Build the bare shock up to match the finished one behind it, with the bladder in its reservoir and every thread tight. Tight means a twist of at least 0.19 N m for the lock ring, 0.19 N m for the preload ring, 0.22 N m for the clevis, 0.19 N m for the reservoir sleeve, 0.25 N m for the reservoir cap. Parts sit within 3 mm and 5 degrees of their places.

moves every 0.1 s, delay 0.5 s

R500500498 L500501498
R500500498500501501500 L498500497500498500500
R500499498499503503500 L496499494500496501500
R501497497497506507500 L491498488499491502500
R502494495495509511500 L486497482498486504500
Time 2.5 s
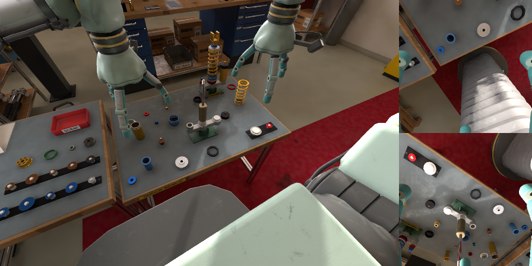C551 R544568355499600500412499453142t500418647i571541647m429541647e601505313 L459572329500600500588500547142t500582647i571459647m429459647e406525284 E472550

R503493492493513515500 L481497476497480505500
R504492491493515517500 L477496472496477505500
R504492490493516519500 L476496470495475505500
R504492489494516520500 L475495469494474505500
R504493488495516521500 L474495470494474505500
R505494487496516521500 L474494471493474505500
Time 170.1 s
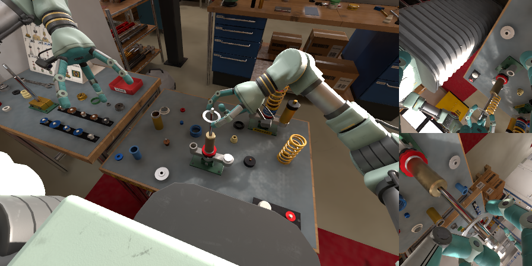C551 R512597338423562487438422490055t500529602i534518647m467518647e597579290 L436566335541574446456568559142t500582647i571459647m429459647e378543308 E519551

R501508498
hold
hold
hold
hold
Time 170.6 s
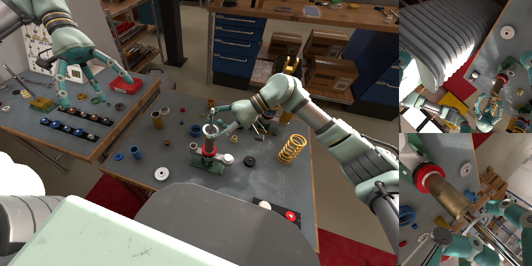C551 R512610338423562487438422490055t500529603i534518647m467518647e596586288 L436566335541574446456568559142t500582647i571459647m429459647e378543308 E519551

hold
R500503499
R500505498500499501500
R499507498
R499507498
R500507499
R501506499
R501506499
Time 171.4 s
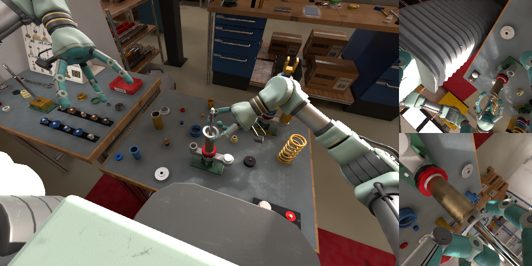C551 R513611338423563487438422490055t500529603i534518647m467518647e596587288 L436566335541574446456568559142t500582647i571459647m429459647e378543308 E519551

R501506498
R501506498
R501506498
hold
R500503499
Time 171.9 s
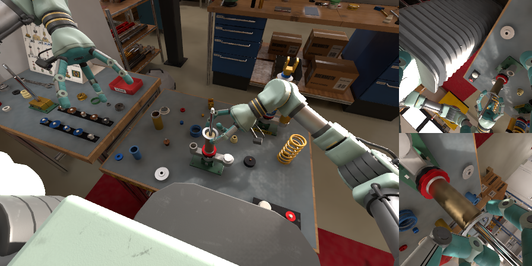C551 R512614338423562486439421489055t500528603i534518647m467518647e595588287 L436566335541574446456568559142t500582647i571459647m429459647e378543308 E519551

hold
hold
hold
hold
R501507498
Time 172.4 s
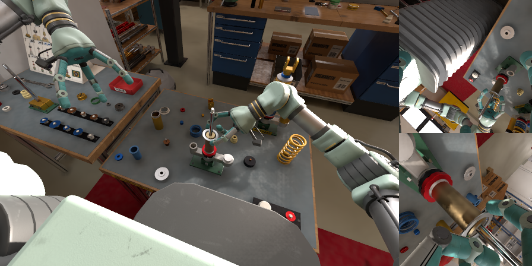C551 R512616338423562486439421489055t500529602i534518647m467518647e595589287 L436566335541574446456568559142t500582647i571459647m429459647e378543308 E519551

R501514498
R501525497
R501533497
R501537497
R501537499
R501533499500501500500
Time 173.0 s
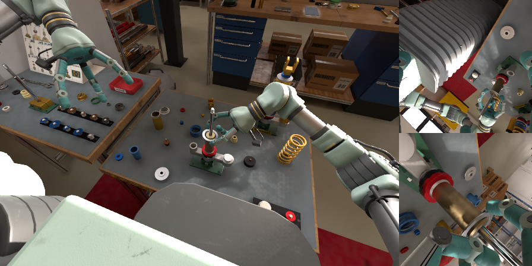C551 R512617338423562486439421489055t500529602i534518647m467518647e595589287 L436566335541574446456568559142t500582647i571459647m429459647e378543308 E519551

R501528499
R501522498
R501516498
R501512499
R500509499
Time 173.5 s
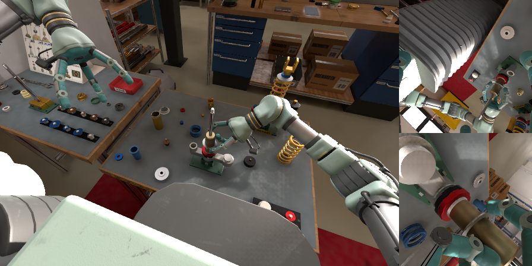C551 R513630338423562486439421490055t500529602i534518647m467518647e593595285 L436566335541574446456568559142t500582647i571459647m429459647e378543308 E519551

hold
R500503499
hold
hold
hold
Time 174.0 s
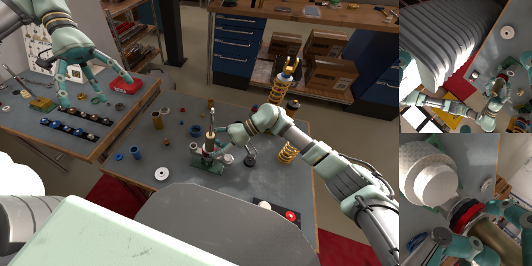C551 R513636338423562487439421490055t500528603i534518647m467518647e592598284 L436566335541574446456568559142t500582647i571459647m429459647e378543308 E519551

hold
Ri510506500m490506500
Ri512507501m488507501
Ri514508501m486508501
Ri509505499m491505500
Ri501501499m498501499
Ri497499499m502499499
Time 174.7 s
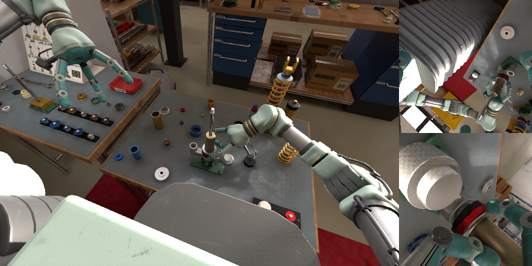C551 R513637338423562486439421490055t500528603i535519647m467519647e592598284 L436566335541574446456568559142t500582647i571459647m429459647e378543308 E519551

Ri496499499
hold
hold
hold
R507499500
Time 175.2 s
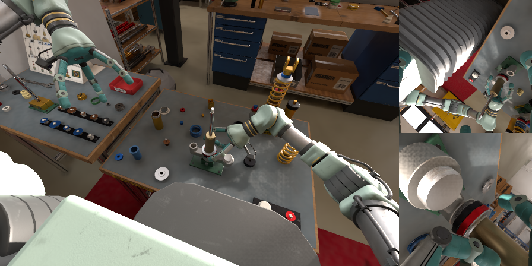C551 R513637338423562487439421490075t500529602i547526647m454526647e592598284 L436566335541574446456568559142t500582647i571459647m429459647e378543308 E519551

R516497501
R530494504
R541491505
R546489504500501500500
R547486500500503500500
R547479489500507500500e536493477
R548471478500511499500
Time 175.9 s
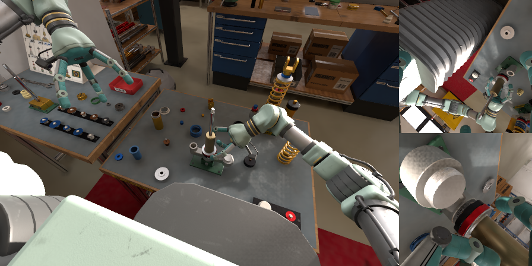C551 R516637339423562486439421490071t500529603i544525646m455526647e594597283 L436566335541574446456568559142t500582647i571459647m429459647e378543308 E519551

R551464468500514499500
R552460462500516499500
R551458460500517500500
R549458459500517500500
R549460459500517500500
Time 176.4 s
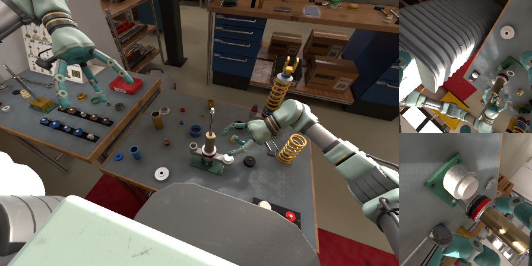C551 R534630338422562491438422494072t500529602i544525646m455526647e605593277 L436566335541574446456568559142t500582647i571459647m429459647e378543308 E519551

R549461459500517499500
R550461458500518499500
R549459456500518499500
R547457455500519500500
R546456455499519500500
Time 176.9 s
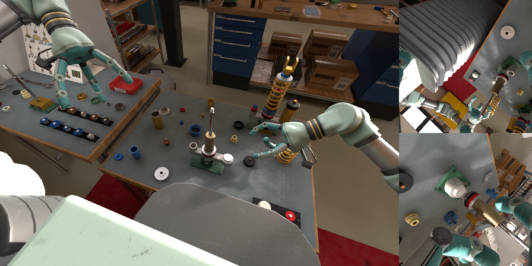C551 R553614324423563509437422508071t500529603i544525646m456526647e625589255 L436566335541574446456568559142t500582647i571459647m429459647e378543308 E519551

R546456455499519500500
R546455456499520499500
R546456456500520499500
R546456456500521499500
R545457456500521499500
